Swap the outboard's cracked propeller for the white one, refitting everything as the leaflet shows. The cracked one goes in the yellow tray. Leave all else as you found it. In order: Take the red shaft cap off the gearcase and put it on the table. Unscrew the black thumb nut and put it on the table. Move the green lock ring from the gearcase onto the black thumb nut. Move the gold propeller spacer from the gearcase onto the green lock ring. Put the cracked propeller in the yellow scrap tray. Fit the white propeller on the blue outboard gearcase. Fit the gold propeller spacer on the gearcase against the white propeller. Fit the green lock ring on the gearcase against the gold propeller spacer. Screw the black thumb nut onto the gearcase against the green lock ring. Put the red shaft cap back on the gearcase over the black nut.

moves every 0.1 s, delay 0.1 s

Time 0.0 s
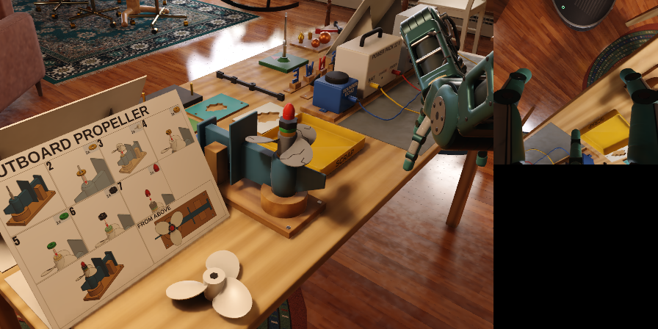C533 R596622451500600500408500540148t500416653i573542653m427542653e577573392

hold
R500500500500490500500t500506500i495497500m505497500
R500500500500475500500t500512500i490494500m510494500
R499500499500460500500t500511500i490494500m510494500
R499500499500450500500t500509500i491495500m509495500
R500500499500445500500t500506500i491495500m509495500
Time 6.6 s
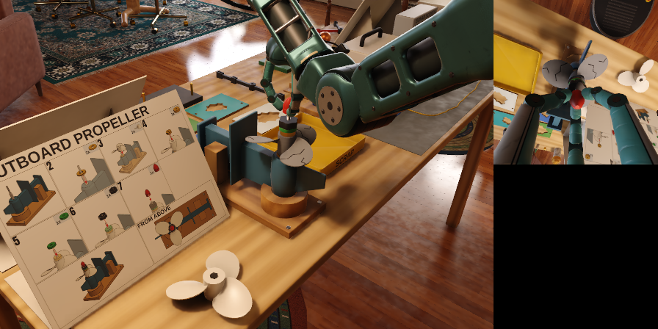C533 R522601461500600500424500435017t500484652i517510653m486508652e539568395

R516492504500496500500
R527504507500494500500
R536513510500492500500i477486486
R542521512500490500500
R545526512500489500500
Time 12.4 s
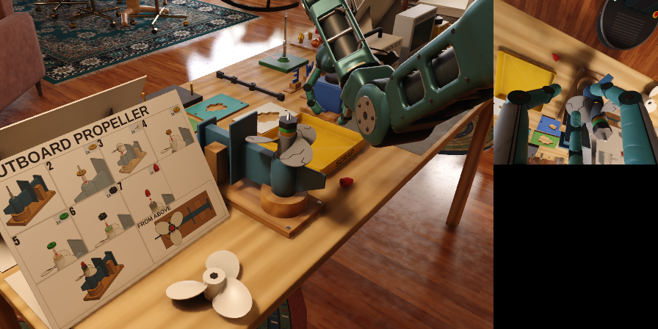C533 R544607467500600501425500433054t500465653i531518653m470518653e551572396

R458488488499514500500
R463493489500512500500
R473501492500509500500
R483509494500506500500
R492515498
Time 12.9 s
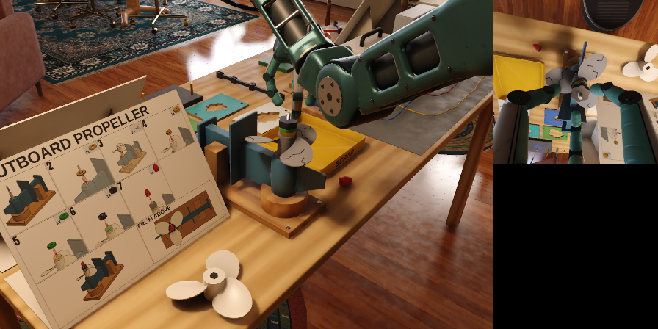C533 R524602461500600500412501453054t500465653i531518653m470518653e538565397

R498519500t500503500i497498500m503498500
R501516500t500509500i493496500m508496500
R501511500t500512500i489494500m511494500
R500506500t500512500i489494500m511494500
Rt500502499i498499499m502499499
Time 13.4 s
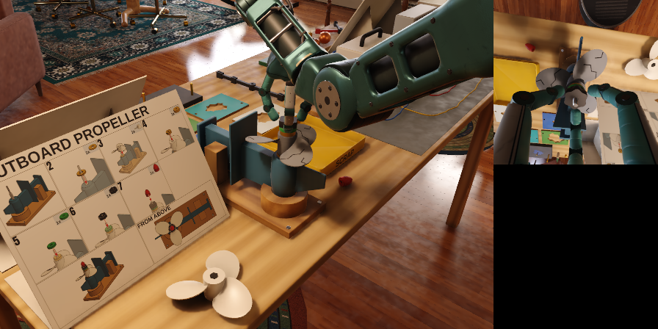C533 R522610460500600500411500455040t500473653i525515653m476514653e538566396

Rt500507496i491495495m509495495
Rt500517492i480488488m520488488
Rt500525487i470483481m530483480
Ri472484482m528484482
hold
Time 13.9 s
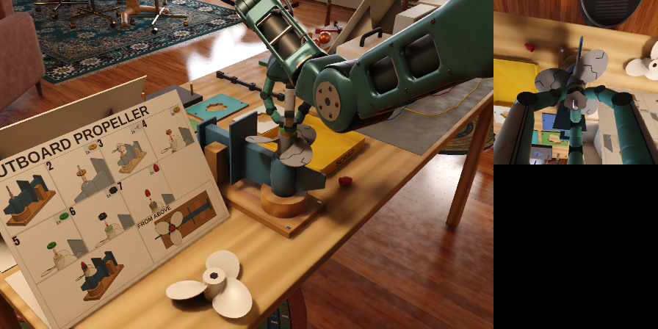C533 R522610460500600500410500456029t500477651i520511651m481511651e538567396

hold
hold
R499498500
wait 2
R499498499500482500500
R499498499500464500500
R499498499500456500500
R499498499500455500500
R499498499500455500500
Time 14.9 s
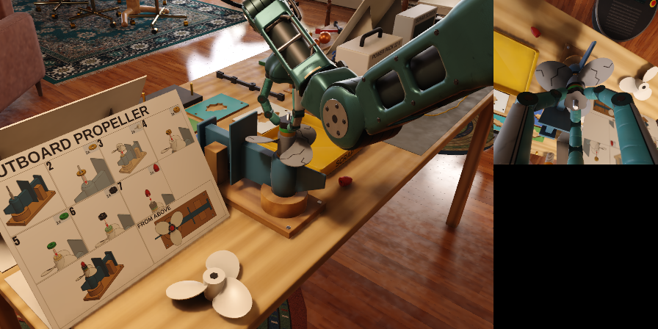C533 R522610460500600500435500424029t500477651i520512651m481511651e541572391

R499498499500458501500t500518492i479487488m521487488
R499498499501473501500t500506498i492495497m508495497
R499498498t500499500i501500500m499500500
R499499495500499500500t500499500
R499500491t500499499i501501499m499501499
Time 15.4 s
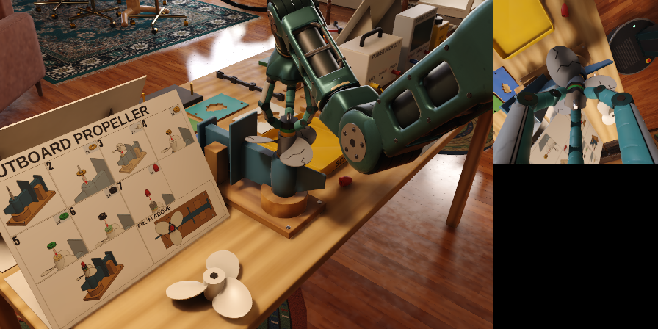C533 R522610460500600501485501401031t500476652i521512652m480511652e546577387

R499501487t500499499i502501500m498501500
R498501485t500498499i505503500m494504500
R498501483499500500500t500494499i510506501m488507501
R498502481t500490498i515508501m485509501
R497503479t500487498i517510501m483510501
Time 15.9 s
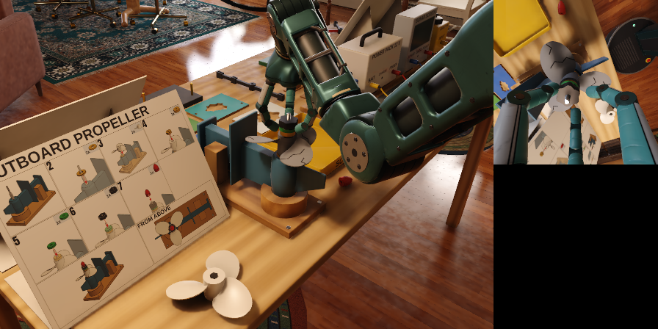C533 R521610456500600501485501401050t500460654i526515652m475515652e546580384

R496503480t500486497i518510500m483510500
R489503485t500486498i517510500m483510500
R482502489t500489499i514508500m485508500
R479501486
R482501480t500499501
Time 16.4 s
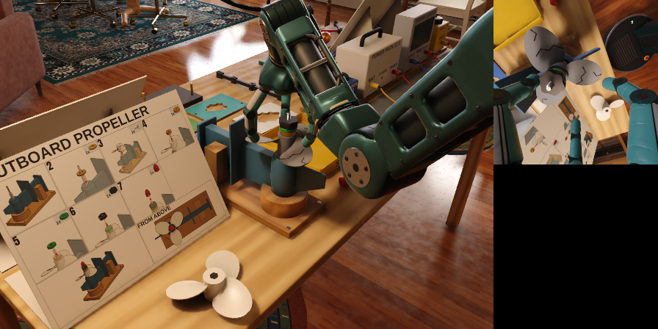C533 R517610449500600501485501401107t500430650i550529653m450529653e545582380

R495501475t500504501
R510501475t500507502
R522500485t500507502
R529500497t500507502
R529501508
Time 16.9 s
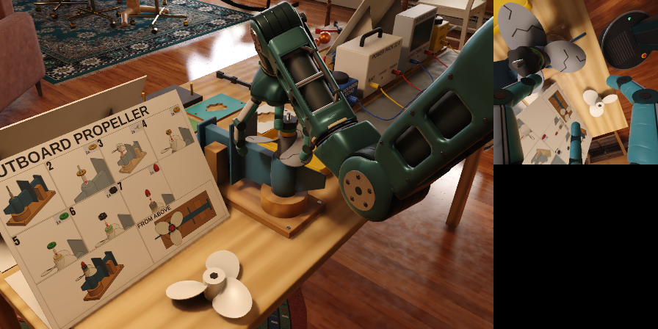C533 R516610438500600501486501401110t500436652i554531653m445532653e546586373

R522501516
R511501521t500496499
R500501523t500494499
R489500521t500492499
R481500517t500490499
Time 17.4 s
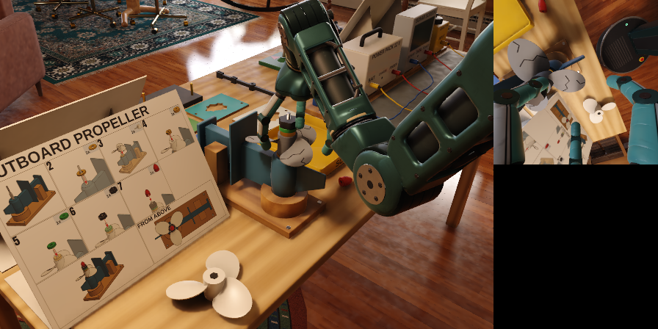C533 R526610444500600500484500401105t500444653i554531653m445532653e550585376

R473500510t500492499
R471500500
R474500488t500502501
R482499479t500505501
R498499475t500506501
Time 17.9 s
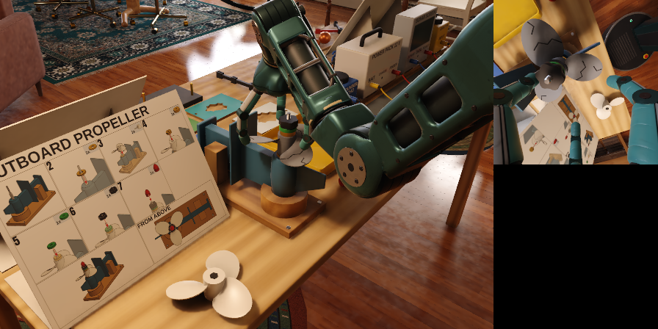C533 R514610447500600500485500401114t500430651i554531653m445532653e544582379

R511500477t500504500
R521501487
R527501499t500502500
R526501509
R521501515t500497500
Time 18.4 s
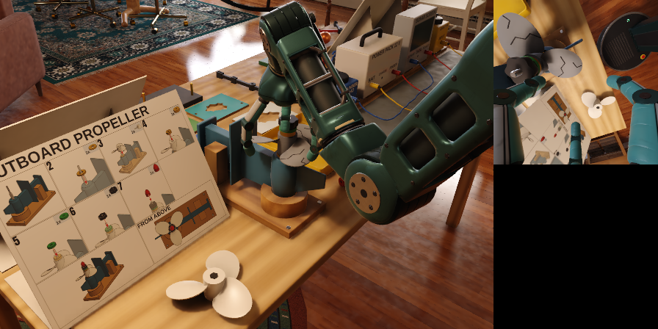C533 R519610438500600501486501401107t500440652i554531653m445532653e548586373

R512500521t500494500
R502500524t500492500
R496500518t500491500
hold
Rt500495500
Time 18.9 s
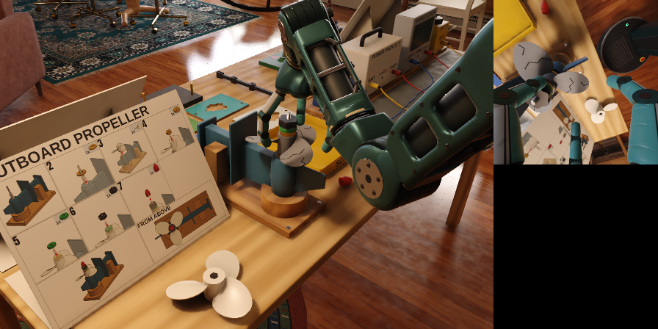C533 R526610446500600500484500401109t500437653i554531653m445532653e549584378

hold
hold
R492499505t500501500
R484500509t500502499
R477500507t500503499
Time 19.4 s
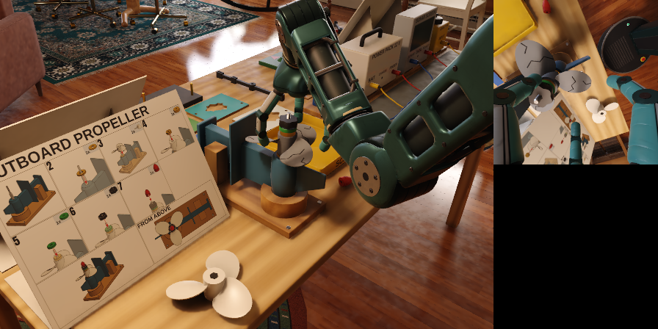C533 R524610447500600500484500401112t500432653i554531653m445532653e549584378

R475500499t500505500
R476500488t500506500
R481500479t500508501
R495500474t500508501
R510499475t500508501
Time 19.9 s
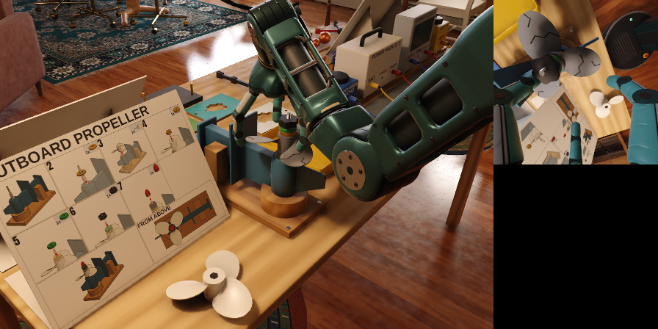C533 R513610445500600500485500401112t500433652i554531653m445532653e544582378

R521499486t500501500
R525500498t500498500
R523501509
R518500515
R510500521t500494500
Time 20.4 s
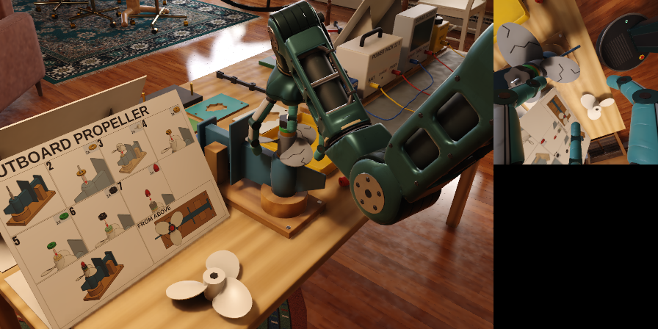C533 R522610439500600500485500401106t500442653i554531653m445532653e549586373

R500500524t500492500
R489500522t500491500
R480500516t500491499
R474500508t500494499
R473500499t500499500
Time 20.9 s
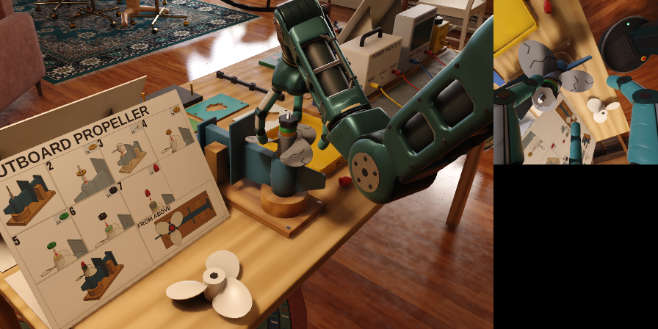C533 R523610448500600500484500401112t500433652i554531653m445532653e548583379

R476500488t500502500
R482499480t500505501
R495499474t500507501
R509500475t500508501
R520500485t500506500
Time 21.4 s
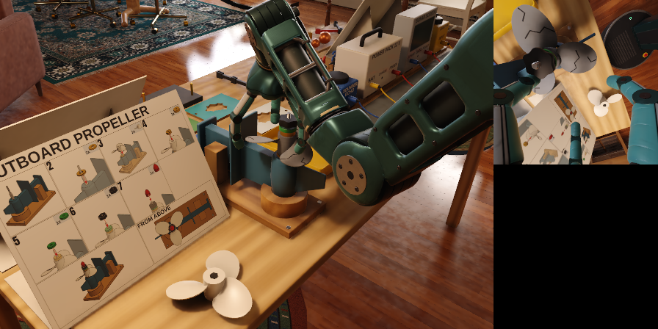C533 R513610442500600500485500401112t500432652i554531653m445532653e544583376

R525500497t500502500
R526500508
R520500516
R510500521t500496500
R499500523t500494499
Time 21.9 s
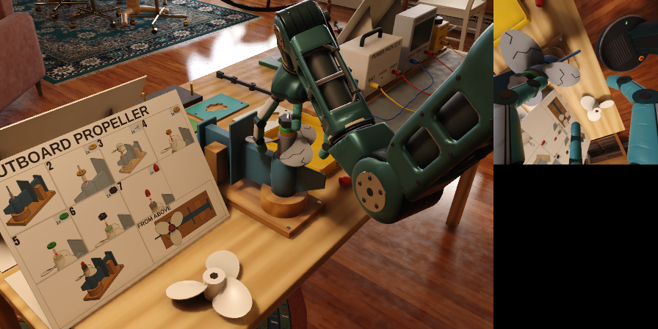C533 R524610441500600500485500401106t500442653i554531653m445532653e550586374

R489500520t500493499
R481500515t500492499
R474500508
R473500500
R475499488t500503501
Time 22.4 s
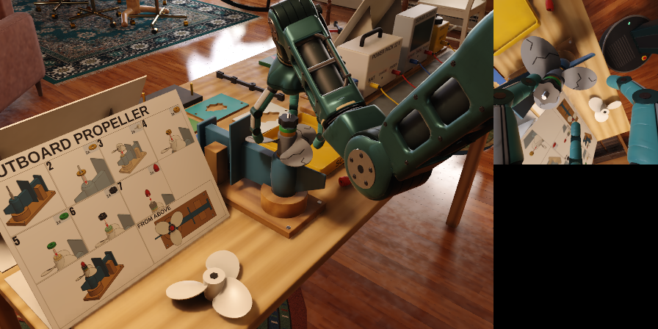C533 R521610449500600500484500401113t500431652i554531653m445532653e546582380

R481499479t500505501
R495499474t500507501
R509499475t500508501
R521499485t500506501
R528500497t500504500
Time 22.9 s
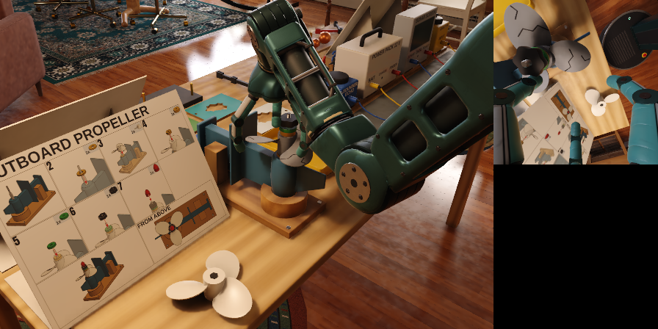C533 R514610439500600501486500401111t500435652i554531653m445532653e545584375

R526500508t500502500
R519499515t500499500
R509500520t500496500
R500500521t500493500
R496500516t500492499
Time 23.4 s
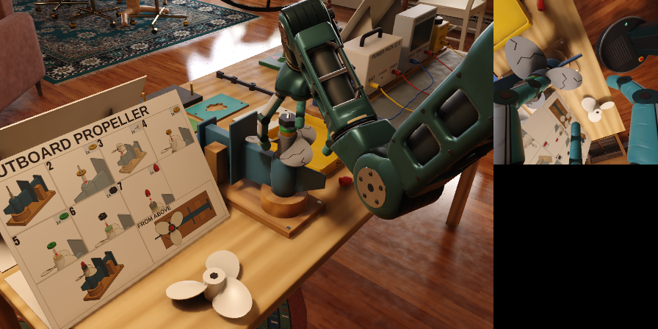C533 R526609443500600500485500401106t500443653i554531653m445532653e550585375

Rt500492499
Rt500494499
hold
hold
hold
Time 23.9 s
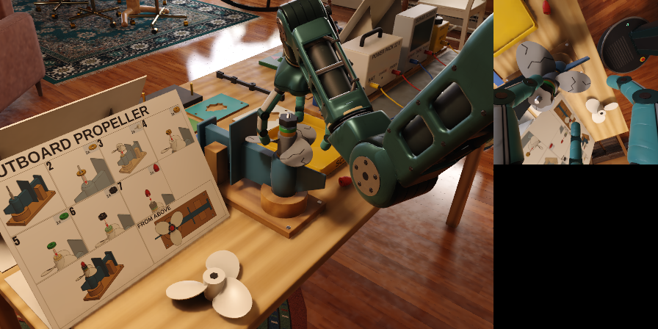C533 R525609447500600500484500401111t500434652i554531653m445532653e549584378

R490500505
R483500508t500501500
R477500506
R475500499t500505501
R476500488t500506501
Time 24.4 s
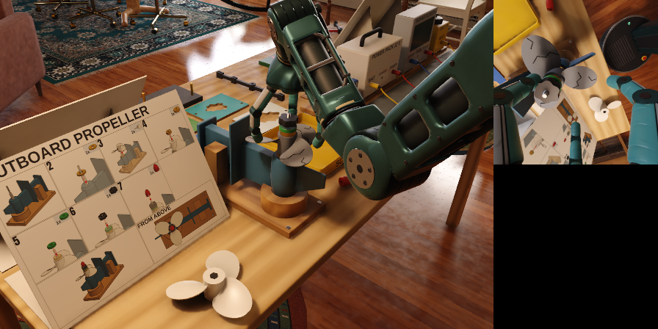C533 R521609449500600500484500401113t500431652i554531653m445532653e546582380

R482500480t500507501
R496500474t500507501
R510500475
R521499486t500499500
R525500498
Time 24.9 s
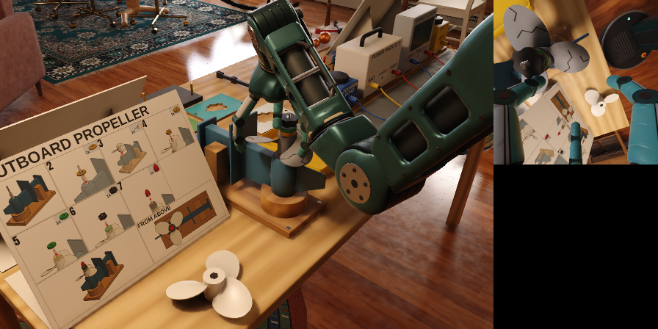C533 R515610439500600501485501401108t500439653i554531653m445532653e545585374

R523501508
R517501514
R508500520
R499500523t500496500
R488500520
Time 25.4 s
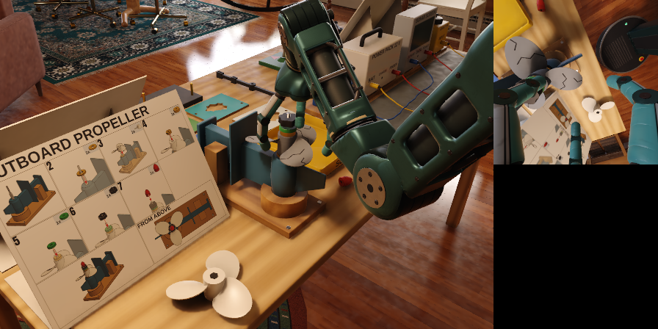C533 R526610443500600500485500401108t500439653i554531653m445532653e550585376

R479500514t500496499
R476500506
R476499498t500503500
R478499487t500504500
R484499480t500505501
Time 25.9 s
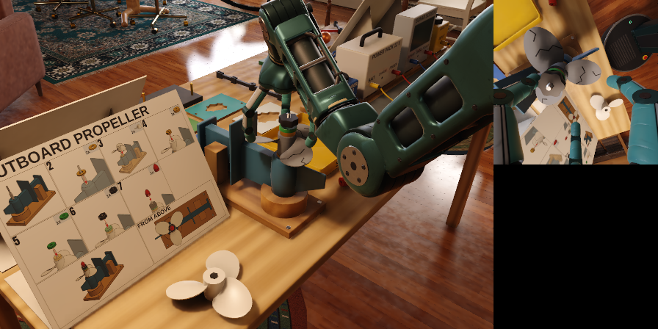C533 R517610449500600500485500401112t500432652i554531653m445532653e545581380

R497500475t500505501
R510500475t500504501
R521500485t500501500
R525500497
R524500508t500499500
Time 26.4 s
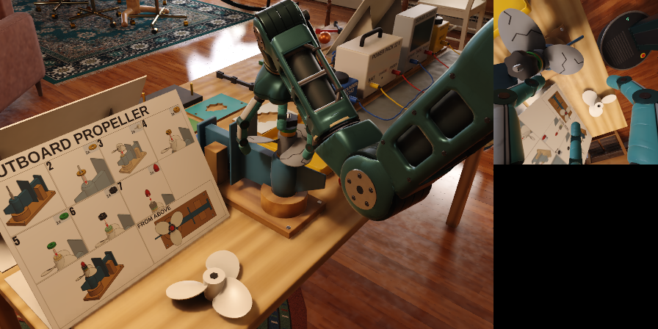C533 R518609438500600501485501401109t500438653i554531653m445532653e547586373

R518500515
R509500520t500497500
R500500522t500496500
R494499523
R492498521
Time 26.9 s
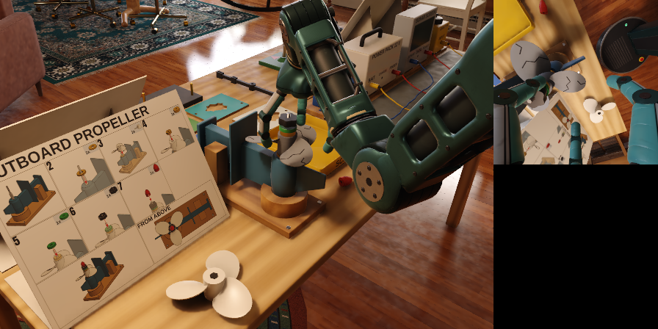C533 R526609445500600500484500401109t500438653i554531653m445532653e550584377

R494498519
R496498517t500504500i498499500m502499500
R498498515t500510500i493496500m507496500
R499498513t500513500i490494500m510494500
R499499511i490494500m510494500
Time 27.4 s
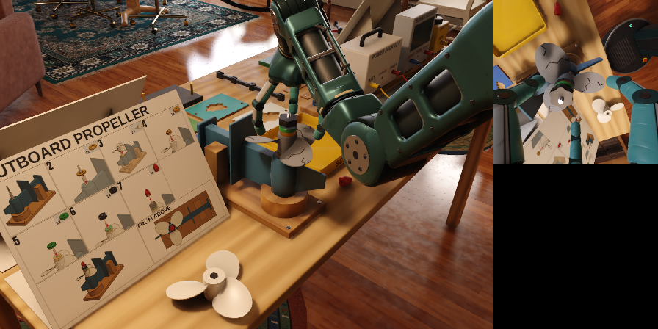C533 R523609455500600500485500401105t500439653i552530653m447530653e547579385

R498500509t500506500i490494500m510494500
R498500506t500503500i490494500m510494500
R499499503t500504500i490494500m510494500
R500500501t500508500i490494500m510494500
R500500501t500512500i495497500m505497500
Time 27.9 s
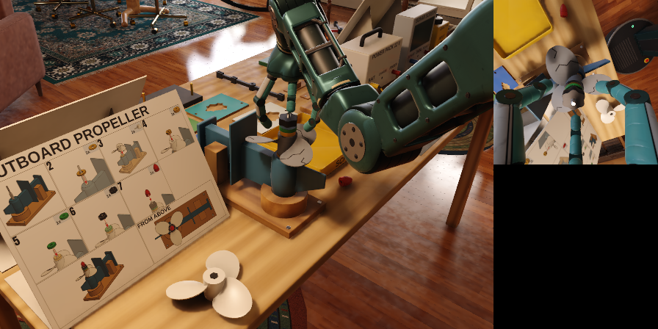C533 R522608459500600500485500401074t500451653i537521653m463522653e546577387

R500500501t500512500i496498500m504498500
Rt500504499i494497499m506496499
Rt500502500i498499500m502499500
Rt500506500i494497500m506497500
Rt500512500i491495500m509495500
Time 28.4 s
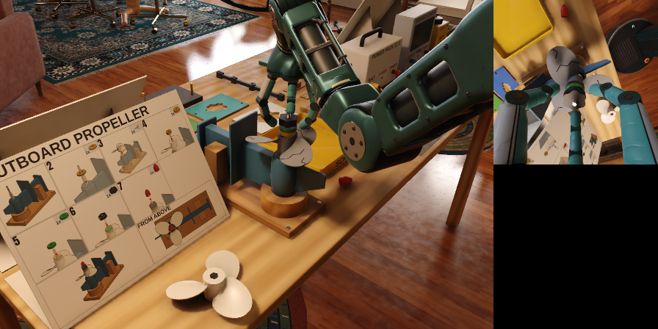C533 R522608460500600500485500401053t500462652i529517652m471517652e546577388

Rt500512500i490494500m510494500
Rt500512500i490494500m510494500
Rt500503499i496498499m504498499
Rt500506497i493496496m508495496
R500500500t500509495i489494493m512493493
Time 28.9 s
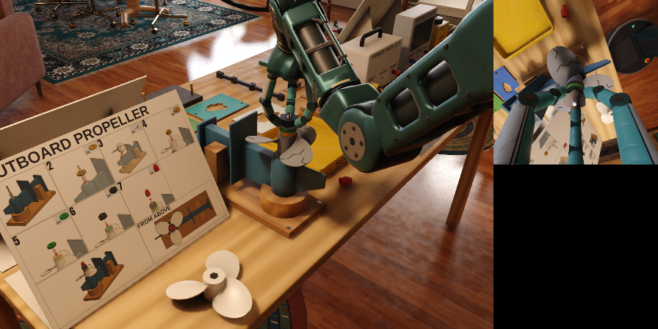C533 R522608460500600500485500401031t500475653i520512653m479512653e546577388

Ri490494494m511494494
Rt500508497i491495496
hold
hold
hold
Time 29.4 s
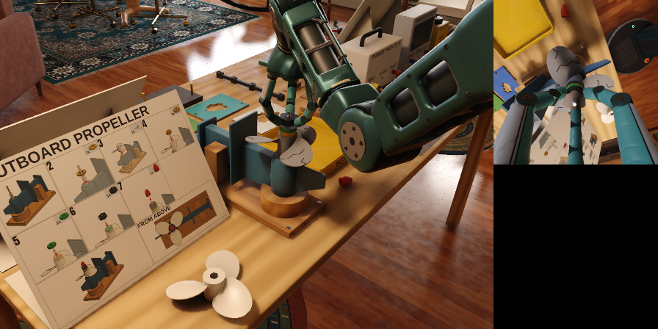C533 R522608460500600500485500401030t500475652i519511651m480511652e546577388

hold
R500501500
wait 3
R501497500
R501495500
hold
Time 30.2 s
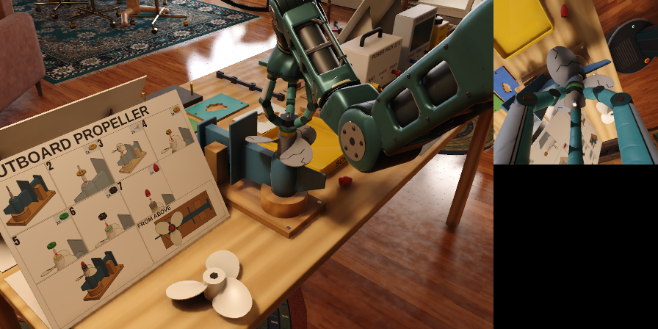C533 R522608460500600500485500401030t500475652i519511651m480511652e546577388

hold
hold
R500495500
R500489499
R500482499
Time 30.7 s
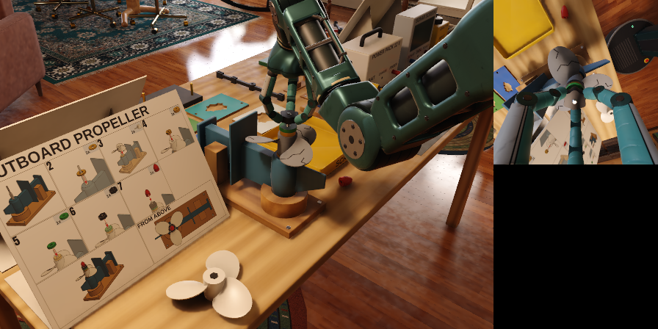C533 R522606460500600500485500401030t500475652i519511651m480511652e546577388

R500480499
R501483492500502500500
R501491482500505500500
R502502469500509500500
R503512458499512500500t500509497i490494496m511493495
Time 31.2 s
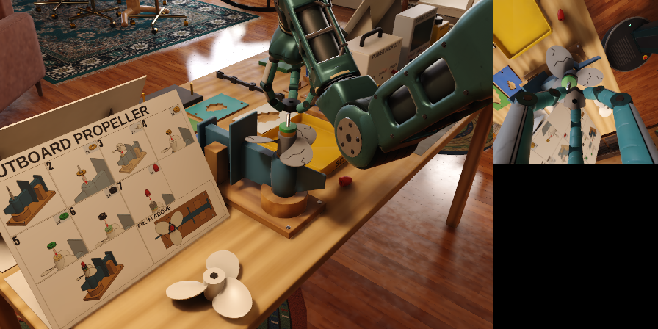C533 R523599455500600501480501402030t500475652i519511651m480511652e545576388

R503520452499513499500m511493495
R503526450499514499500t500510496i488493495m512492494
R503533453499515500500t500512495i487492493m514491493
R502539457500515500500i486492493m515491493
R500546465500514500500t500510496i489493495m512492494
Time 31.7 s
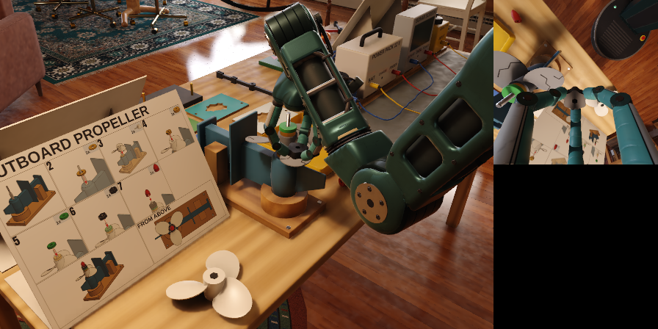C533 R525612430500600500456500410029t500476652i519511652m480511652e549587370

R497550473499513500500t500508497i491495496m510494496
R496552483499512500500
R496551491499510500500m511493495
R496547496500508500500t500510496i489493495m513492494
R495543499500506500500t500511495i487492494m514491493
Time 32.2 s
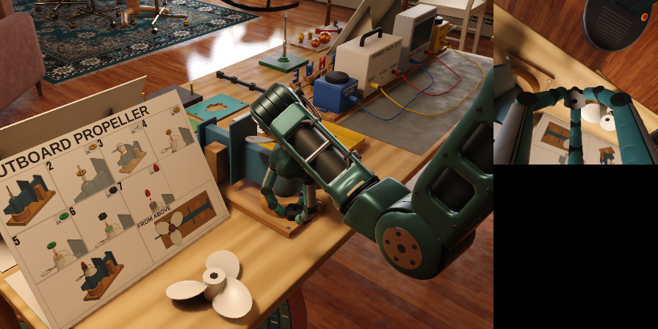C533 R523638420500600500438500422030t500476652i519511652m480512652e555593357

R496538500500504500500t500512495i486492493m515490492
R497535500500503500500
R498530500500502500500
R498526501500502501500
R499521501
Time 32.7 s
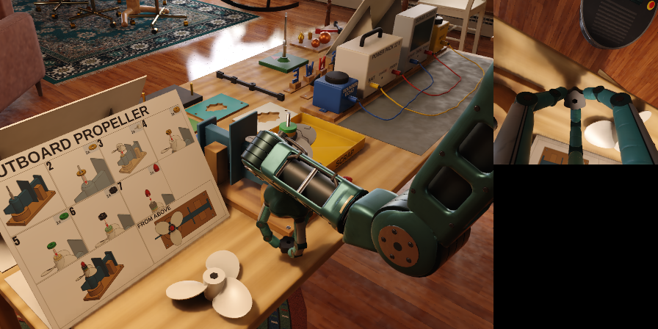C533 R522657420501600499433500426029t500476652i519511652m480511652e553592358

R500518500
R501513500501500500500t500510496i489493495m512492494
R500509500t500508497i491495496m510493495
R500505500m510493495
Rm510493495
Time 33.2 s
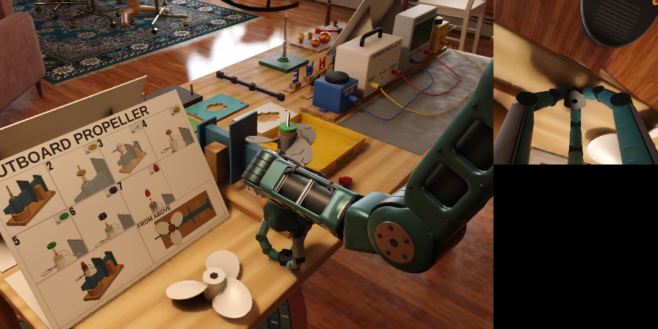C533 R522665420500600500432500426029t500476652i519511652m480511652e552592359

Rm510493495
Rt500509496i489494495m511492494
Rt500508497i491495496m509494496
Rt500503499i497498499m503498499
R500502500t500499500i501500500m499500500
Rt500499500i501501500m499501500
Rt500498500i502501500m498501500
Rt500497500i502501500m498501500
Rt500493500i507504500m494504500
Rt500488501i512507501m489506501
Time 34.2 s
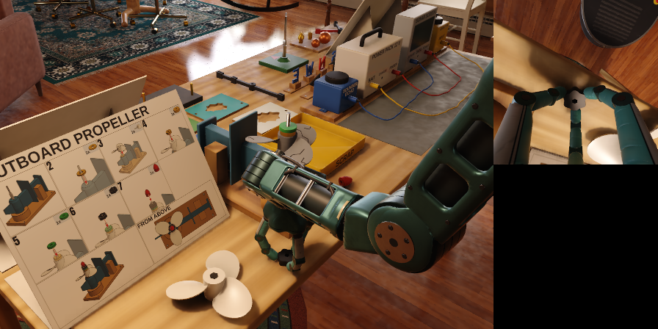C533 R522665420500600500432500426034t500473651i521512651m478512651e552592359

Rt500487501i513508501m488507501
Rt500489501i512507501m489506501
Rt500493501i509505501m492505501
Rt500498501i504502501m497502501
R501501500t500501500i499499500m502499500
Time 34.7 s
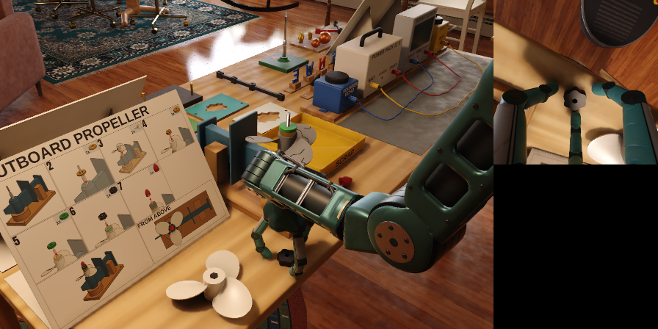C533 R522665420500600500432500426061t500460652i533519652m467519652e552592359

R501496500t500506499i493496499m508496499
R501488500t500509498i488493497m512493497
R500476500t500509498i489494497m511494497
R501466500t500508499i491495498m509495498
R503456501500501500500t500497502i507504503m493504503
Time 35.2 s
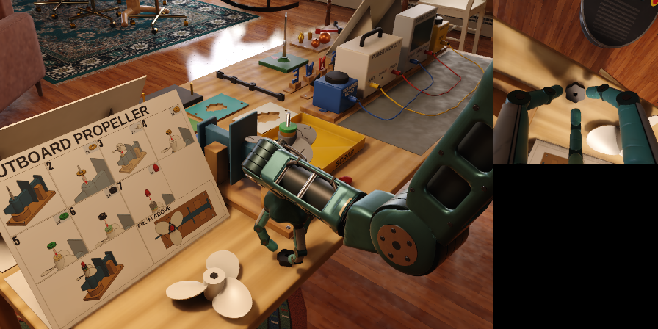C533 R522658420500600500432500426039t500469651i523513649m478513649e553592358

R504449503500502500500
R505446505499503500500
R505445506499503499500
R506446509500503499500t500499500
R505446514
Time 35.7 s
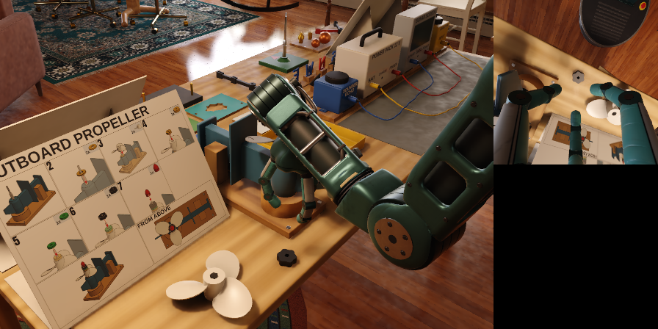C533 R524630422500600500429500429053t500465653i530518652m470517653e553592360

R504450523499501500500
R502455532
R500463541
R498471547500498499500
R496479549500497499500
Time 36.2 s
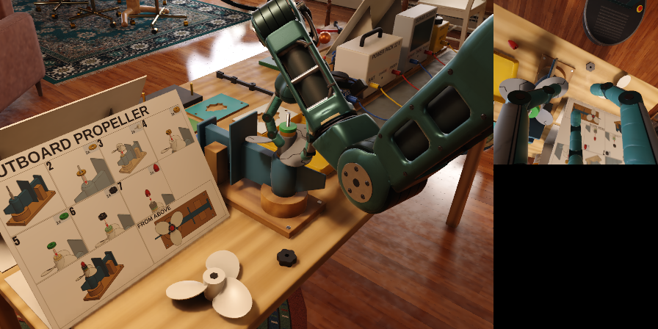C533 R525607438500600500429500430054t500465653i531518652m470517653e545584376

R495485547501497500500
R495492540501497501500
R496499531
R497509519501499500500
R499518508
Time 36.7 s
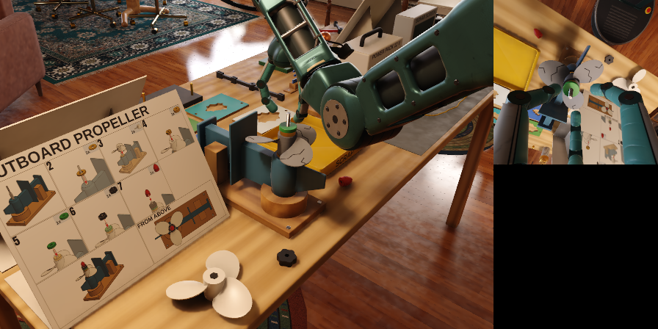C533 R523602459500600499432500427054t500465653i531518652m470517653e540571392

R500522502
R500521500t500503500i498499500m503498500
R500517499t500509500i493496500m508495500
R500512499t500513500i490494500m511494500
R500507500t500513500i490494500m511494500
